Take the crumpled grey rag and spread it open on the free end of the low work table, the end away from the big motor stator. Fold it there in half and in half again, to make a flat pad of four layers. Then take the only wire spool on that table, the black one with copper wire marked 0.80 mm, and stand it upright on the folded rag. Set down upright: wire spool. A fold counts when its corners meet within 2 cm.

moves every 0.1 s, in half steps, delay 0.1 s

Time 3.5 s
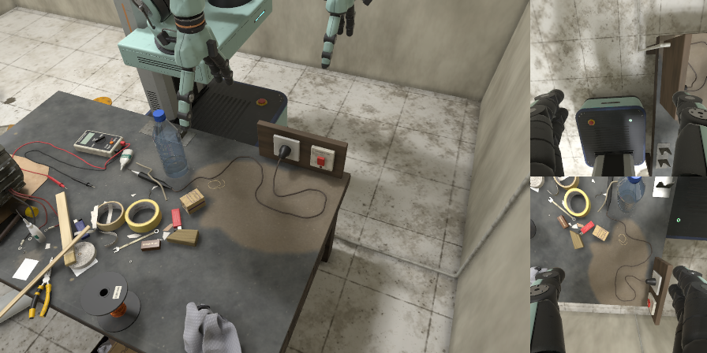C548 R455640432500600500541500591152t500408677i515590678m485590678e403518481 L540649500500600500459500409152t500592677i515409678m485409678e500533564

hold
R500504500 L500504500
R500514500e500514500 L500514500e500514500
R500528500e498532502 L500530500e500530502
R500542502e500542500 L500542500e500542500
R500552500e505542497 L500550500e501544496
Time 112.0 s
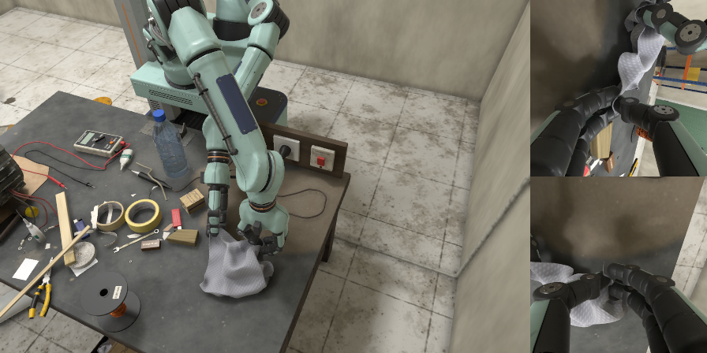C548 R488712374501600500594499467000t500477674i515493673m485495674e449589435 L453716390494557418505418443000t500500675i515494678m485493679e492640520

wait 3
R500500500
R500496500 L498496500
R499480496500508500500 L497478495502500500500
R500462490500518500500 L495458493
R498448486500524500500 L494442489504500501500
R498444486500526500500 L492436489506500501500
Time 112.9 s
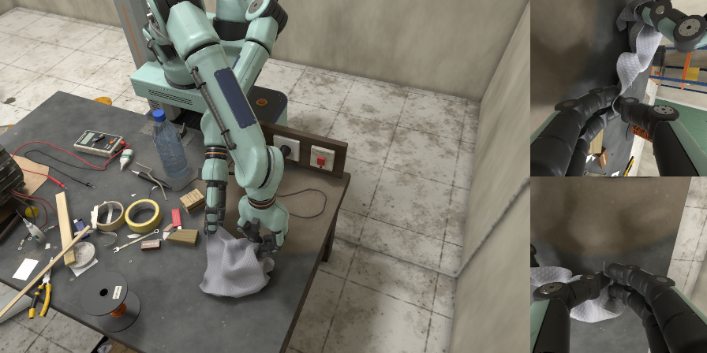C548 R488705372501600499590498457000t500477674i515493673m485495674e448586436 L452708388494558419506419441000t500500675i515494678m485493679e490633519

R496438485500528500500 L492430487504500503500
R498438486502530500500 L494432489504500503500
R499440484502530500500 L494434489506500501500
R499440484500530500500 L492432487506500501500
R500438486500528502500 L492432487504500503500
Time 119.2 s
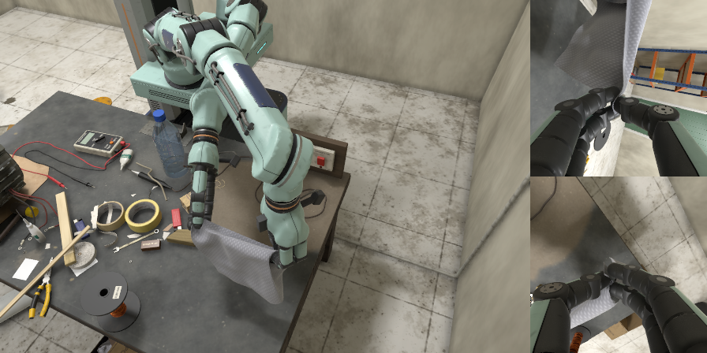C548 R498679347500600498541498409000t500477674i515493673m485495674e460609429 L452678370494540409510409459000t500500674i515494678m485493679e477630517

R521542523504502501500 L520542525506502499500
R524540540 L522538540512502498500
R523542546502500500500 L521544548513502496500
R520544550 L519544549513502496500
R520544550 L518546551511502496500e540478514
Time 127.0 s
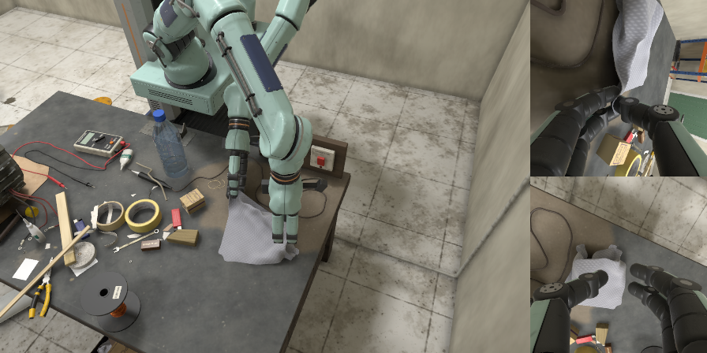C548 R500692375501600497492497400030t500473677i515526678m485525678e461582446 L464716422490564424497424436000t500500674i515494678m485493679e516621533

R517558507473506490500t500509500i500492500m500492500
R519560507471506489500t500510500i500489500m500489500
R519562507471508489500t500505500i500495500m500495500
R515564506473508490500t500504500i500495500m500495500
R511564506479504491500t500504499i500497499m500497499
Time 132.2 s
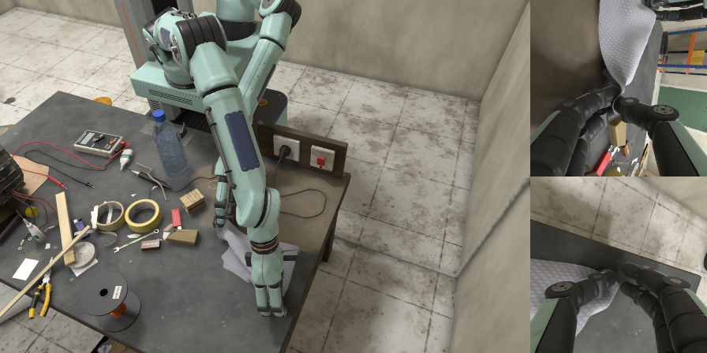C548 R492722338511594468483470406005t500485676i515513678m485513678e457606428 L456717396485556419494417444000t500500674i515494678m485493679e499634522

R476502450 L488502458494502501500
R478502450 L488500458494502501500
R477502452 L488502460494504501500
R481500454t500500501 L486502459494504501500
R485502457 L490504462494502499500
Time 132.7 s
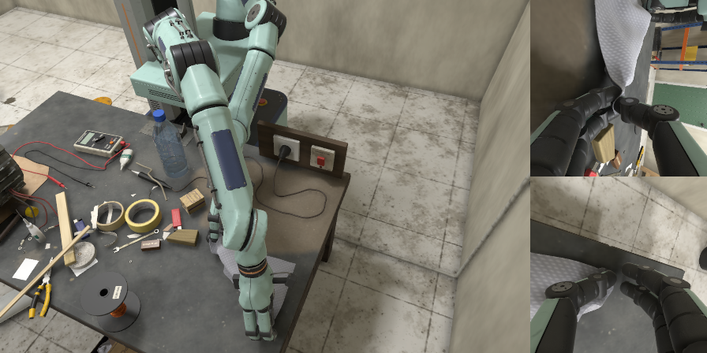C548 R486722325511594468483470406005t500486676i515513678m485513678e453617423 L452718384481552417493415448000t500500674i515494678m485493679e488641518

R488500464t500499500 L489502466
R490500472 L492500472496502501500
R493500479 L493500479
R496500485 L498500486498500500500
R498500489 L493498491498500500500
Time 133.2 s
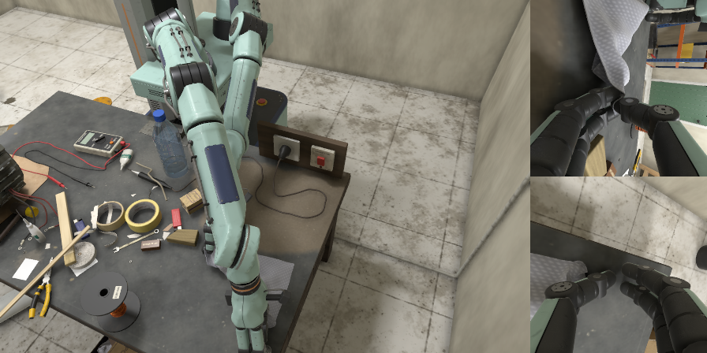C548 R483722318511594468483470406006t500485676i515513678m485513678e451626420 L450718377480550415493413451000t500500674i515494678m485493679e475647516

hold
hold
hold
hold
R500480500t500495500i500504500m500504500
R500460500t500491500i500508500m500508500
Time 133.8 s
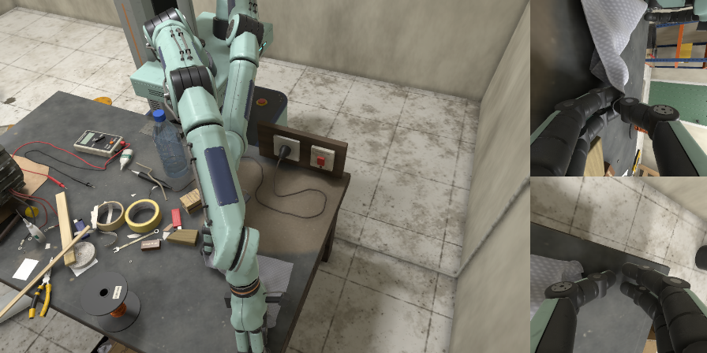C548 R483722317511594468483470406006t500485676i515513678m485513678e451626420 L450718377480549415493413451000t500500674i515494678m485493679e475647516

R498442502t500489500i500511500m500511500
R491442507t500489500i500512500m500512500
R475438516502502502500t500490500i500512500m500512500
R456442525504502503500t500492500i500510500m500509500
R436450534506504501500m500506500
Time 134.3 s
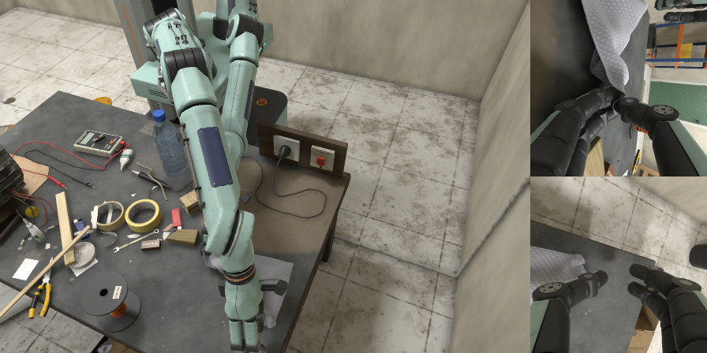C548 R479707320510594468482470406036t500470676i515528678m485528678e448610423 L450718377480549415493413451000t500500674i515494678m485493679e475647516

R424460543506506501500
R420464546506504501500
R420464546508504501500
R420466544508506501500
R424464545506506501500
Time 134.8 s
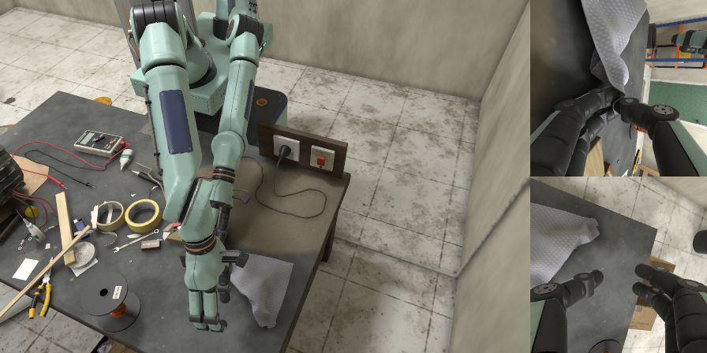C548 R459696331508596472478474406044t500466676i515533678m485532678e436590430 L450718377480549415493413451000t500500674i515494678m485493679e475647516

R425466541506504503500
R431470538508504503500
R447476530
R462482522504502501500
R480490511
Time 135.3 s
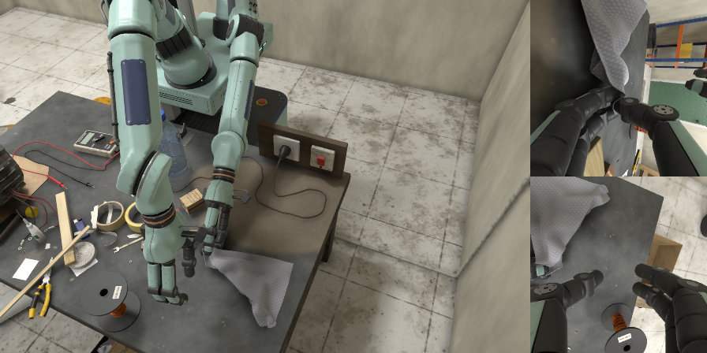C548 R441689341506597475475477406044t500466676i515533678m485532678e427579437 L450718377480549415493413451000t500500674i515494678m485493679e475647516

R493498503
hold
hold
L508480501
L514460500
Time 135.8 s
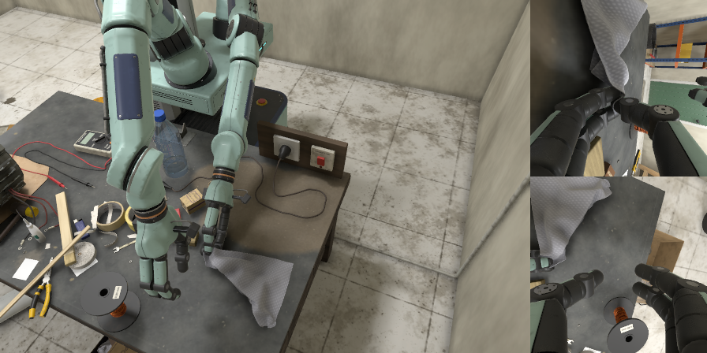C548 R440688342506597476475478406044t500466676i515533678m485532678e427579437 L450717377480549415493413451000t500500674i515494678m485493679e475646516

L520442499498500502500
L518440503497502504500
L522436501
L524436502500502502500
L526436502
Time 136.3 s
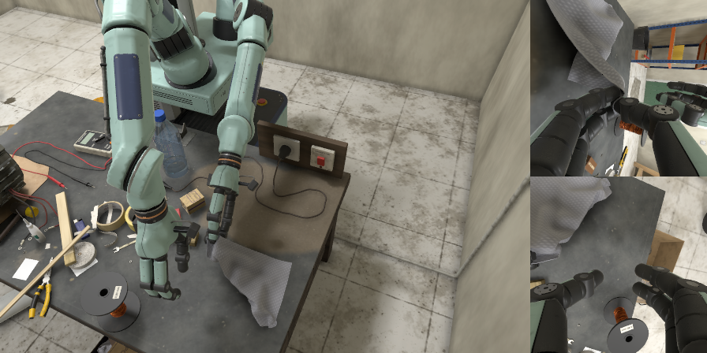C548 R440688342506597476475478406044t500466676i515533678m485532678e427579437 L456700377479547414494412453000t500500674i515494678m485493679e482633518

L532438501499500504500
L534442501501502504500
L540446502
L540442500500502502500
L542446501500502502500
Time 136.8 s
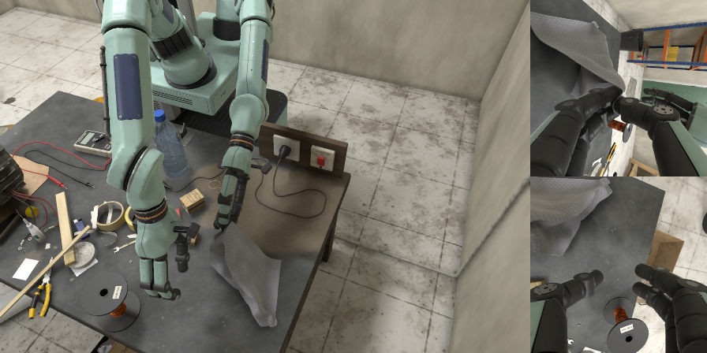C548 R440688342506597476475478406044t500466676i515533678m485532678e427579437 L465685377477547415496412453000t500500674i515494678m485493679e483621520

L536454502
L526462502
L514482500502500502500
L506494499
hold
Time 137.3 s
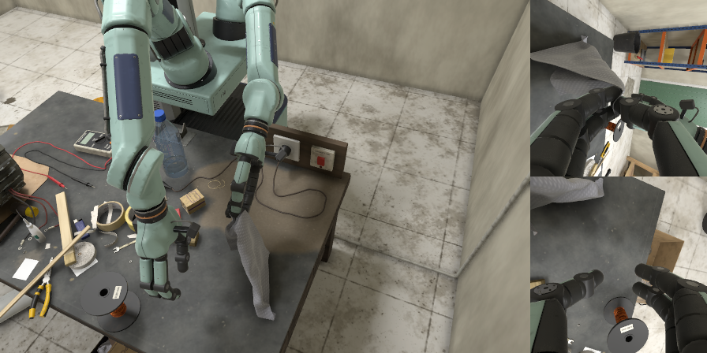C548 R440688342506597476475478406044t500466676i515533678m485532678e427579437 L472677377476547415497412452000t500500674i515494678m485493679e484617521

L500498500
hold
hold
hold
hold
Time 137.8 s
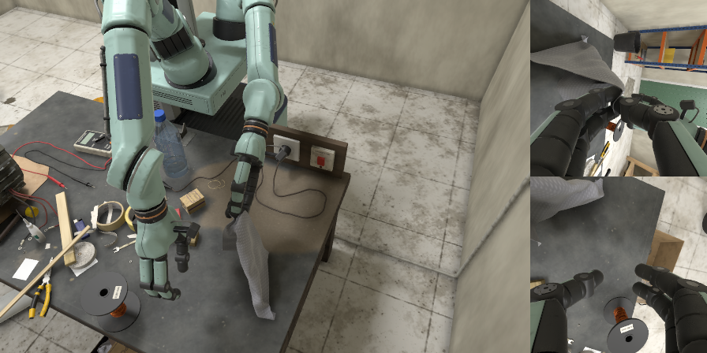C548 R440688342506597476475478406044t500466676i515533678m485532678e427579437 L472677377476547415497412452000t500500674i515494678m485493679e484617521

hold
hold
hold
hold
hold
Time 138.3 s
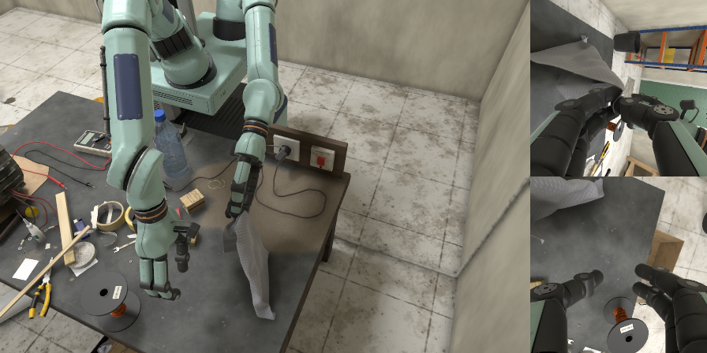C548 R440688342506597476475478406044t500466676i515533678m485532678e427579437 L472677377476547415497412452000t500500674i515494678m485493679e484617521

hold
hold
hold
hold
hold
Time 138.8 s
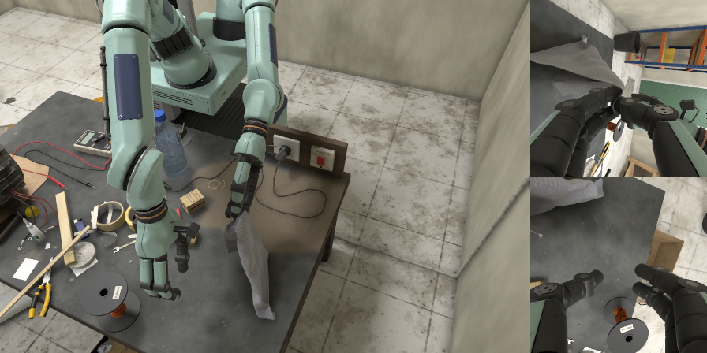C548 R440688342506597476475478406044t500466676i515533678m485532678e427579437 L472677377476547415497412452000t500500674i515494678m485493679e484617521

hold
hold
hold
hold
hold
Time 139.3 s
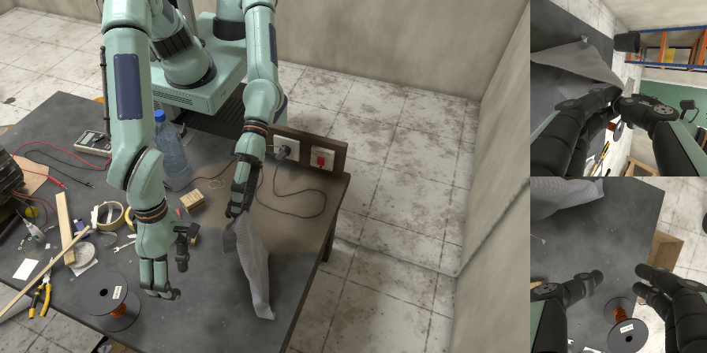C548 R440688342506597476475478406044t500466676i515533678m485532678e427579437 L472677377476547415497412452000t500500674i515494678m485493679e484617521

hold
hold
hold
hold
hold
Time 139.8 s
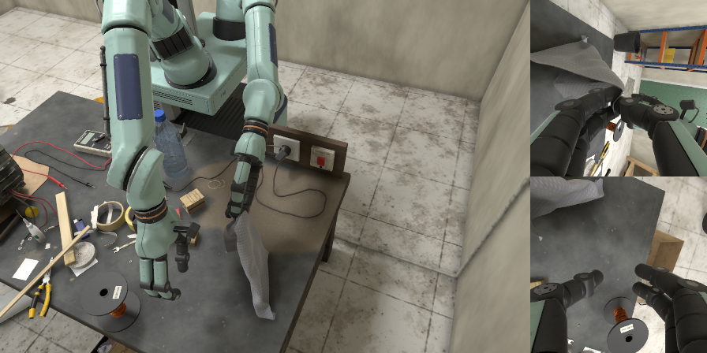C548 R440688342506597476475478406044t500466676i515533678m485532678e427579437 L472677377476547415497412452000t500500674i515494678m485493679e484617521

hold
hold
hold
hold
hold
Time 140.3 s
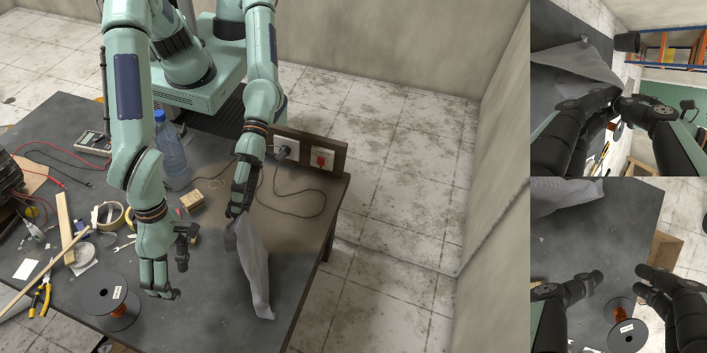C548 R440688342506597476475478406044t500466676i515533678m485532678e427579437 L472677377476547415497412452000t500500674i515494678m485493679e484617521

hold
hold
R503504509503494492500t500502500i500498500m500498500
R507508517507486483500t500504499i500497500m500497499
R508512526508480475500t500501500i500499500m500499500
R513514532509474467500t500502500i500499500m500498500
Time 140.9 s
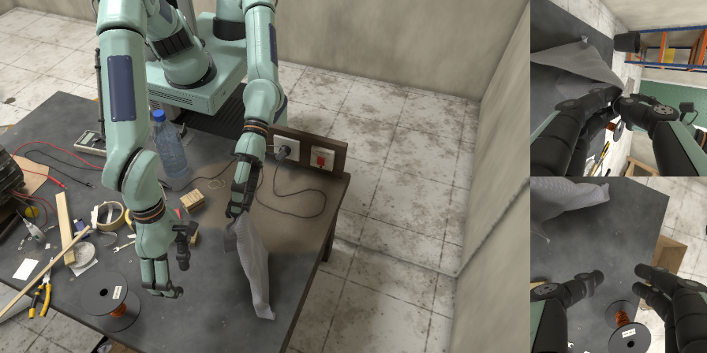C548 R441689344515597480480483404040t500469676i515531678m485531678e421579436 L472677377476547415497412452000t500500674i515494678m485493679e484617521

R514516537512470463500t500499500m500500501
R516518537512466459500
R518520537513466457500t500499500
R517520535513468457500
R519520535512466459500
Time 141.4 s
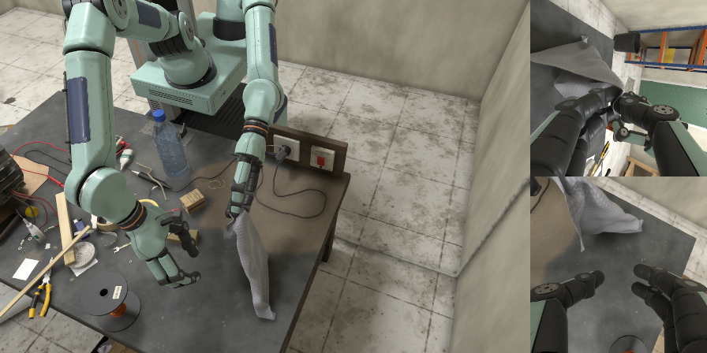C548 R446694354550587499505496400040t500468676i515531678m485531678e406588430 L472677377476547415497412452000t500500674i515494678m485493679e484617521

R518520537512466459500
R517520535512470459500
R515518531512472463500
R514516527511478471500
R511512520507484481500
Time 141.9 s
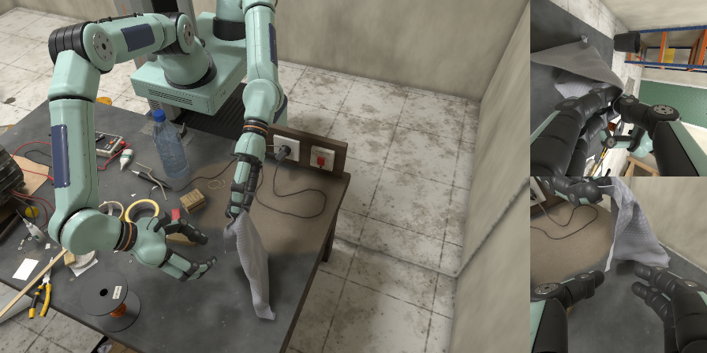C548 R452698364573564524532500405040t500468676i515531678m485531679e398607422 L472677377476547415497412452000t500500674i515494678m485493679e484617521

R504506511504490488500
hold
hold
hold
hold
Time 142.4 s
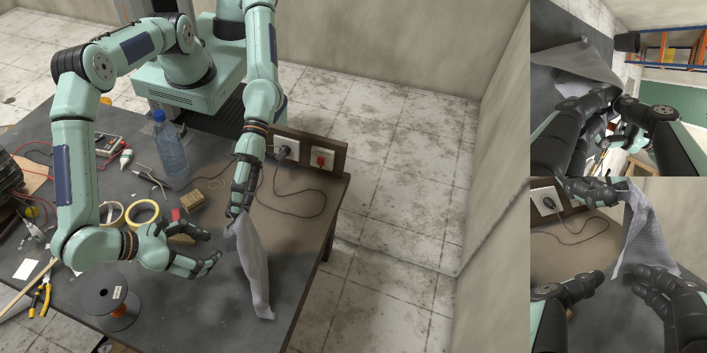C548 R452699366575558530537500407040t500468676i515531678m485531679e397612421 L472677377476547415497412452000t500500674i515494678m485493679e484617521

hold
hold
hold
R513508506
R525516510
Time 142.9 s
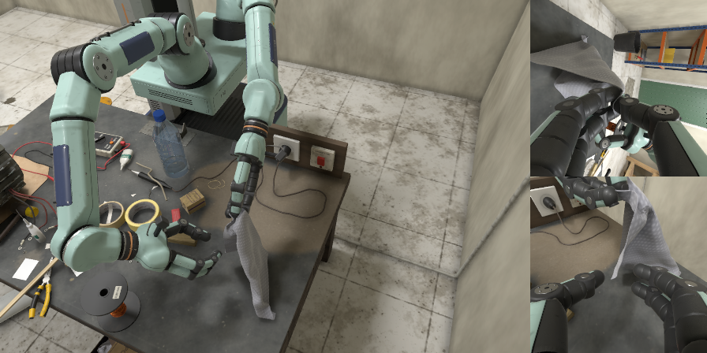C548 R453699366575558530537500407040t500468676i515531678m485531679e397612421 L472677377476547415497412452000t500500674i515494678m485493679e484617521

R530520513
R528520513
R528522513
R528522513500502502500
R528520513
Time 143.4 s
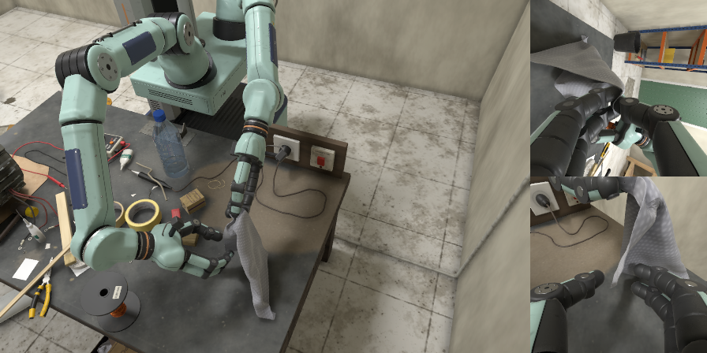C548 R460705369575558530537500407040t500468676i515531678m485531679e400612420 L472677377476547415497412452000t500500674i515494678m485493679e484617521

R525516510
R513510506
R504504503
hold
hold
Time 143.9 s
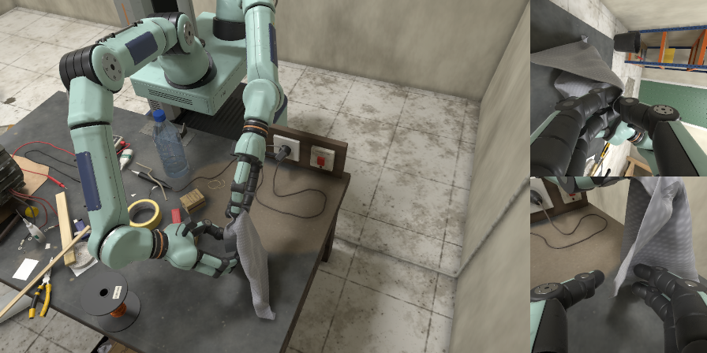C548 R465708371575559530537500407040t500468676i515531678m485531679e402612420 L472677377476547415497412452000t500500674i515494678m485493679e484617521

hold
Rt500502500i500498500m500496499
Rt500504500i500496500m500494499
Rm500494500
Rt500504500i500496500m500495500
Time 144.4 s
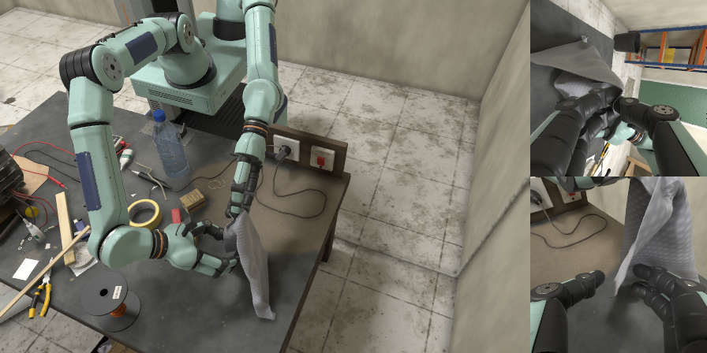C548 R465708371575559530537500407035t500470676i515529678m485527678e401612420 L472677377476547415497412452000t500500674i515494678m485493679e484617521

Rt500504500i500496500m500496500
Rt500504500i500496500m500495500
Rt500504500i500496500m500495500
Rt500504500i500496500m500495500
Rt500504500i500496500m500495500
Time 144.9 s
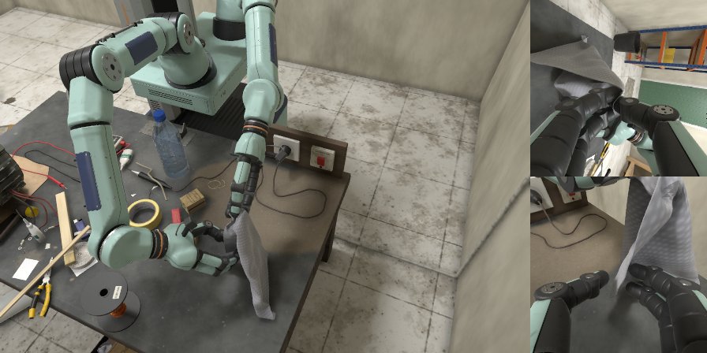C548 R465708371575559530537500407023t500476676i515523678m485520678e401612420 L472677377476547415497412452000t500500674i515494678m485493679e484617521

Rt500504500i500496500m500495500
Rt500504500i500496500m500495500
Rt500504500i500496500m500495500
Rt500504500i500496500m500495500
Rt500504500i500496500m500495500
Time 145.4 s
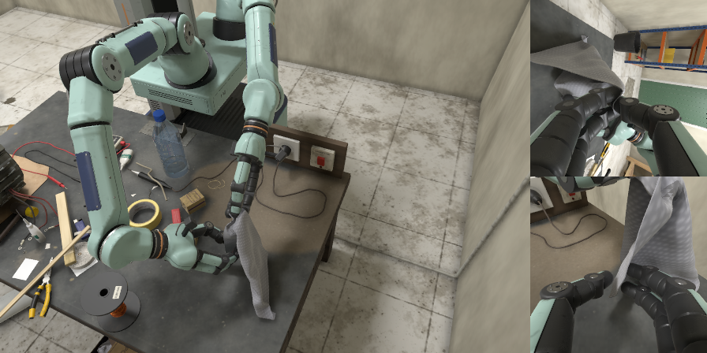C548 R465708371575559530537500407011t500482676i515517678m485513678e402612420 L472677377476547415497412452000t500500674i515494678m485493679e484617521

Rt500504501i500496501m500495500
Rt500504501i500496501m500496500
Rt500504500i500496500m500497500
Rt500506500i500494500m500495500
Rt500506500i500494500m500495500
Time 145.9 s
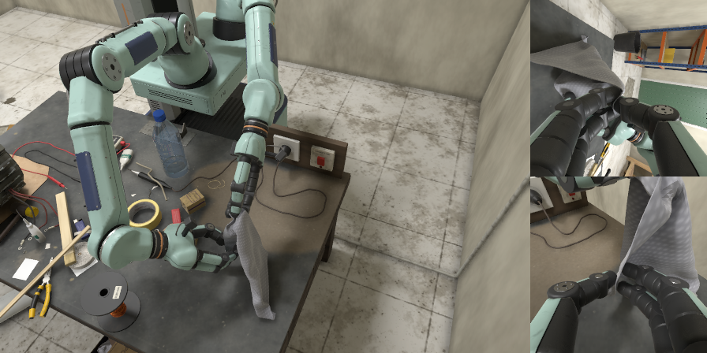C548 R465708371575559530537500407000t500488677i515512678m485507678e401612420 L472677377476547415497412452000t500500674i515494678m485493679e484617521

Rt500505500i500494500
Rt500506499i500494499
Rt500511495i500492497m500491496
Rt500522489i500483492m500482491
Rt500531481i500475487m500475486
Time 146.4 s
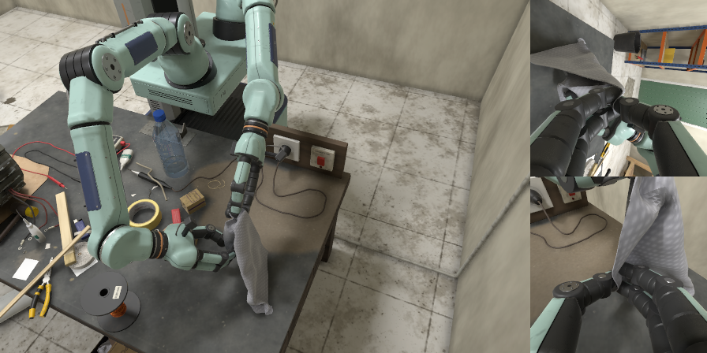C548 R465708371575559530537500407000t500492677i515508679m485505679e401612420 L472677377476547415497412452000t500500674i515494678m485493679e484617521

Rt500531481i500475486m500475486
Ri500476487
Rt500529482
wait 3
R500498498498498502500
R499498496495496503500 L500500500498500502500
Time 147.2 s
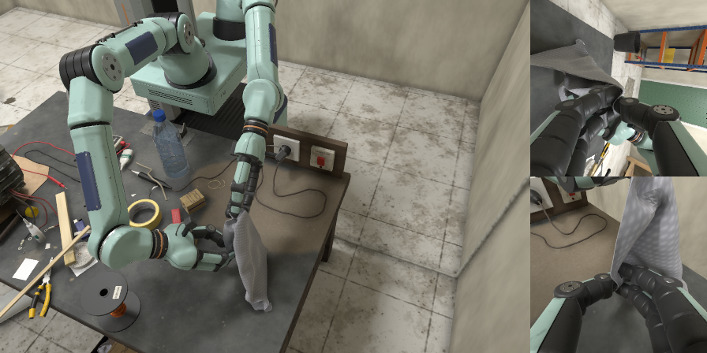C548 R465708371575560530537500407000t500494676i515506678m485503678e402612420 L472677377476547415497412452000t500500674i515494678m485493679e484617521

R497498493493494507500 L500498500497500504500
R496496489488490510500 L502500500497498506500
R495492481482488513500 L504498501497498508500
R494490475479484517500 L506498499496496510500
R495486469475482520500 L505496497494496511500
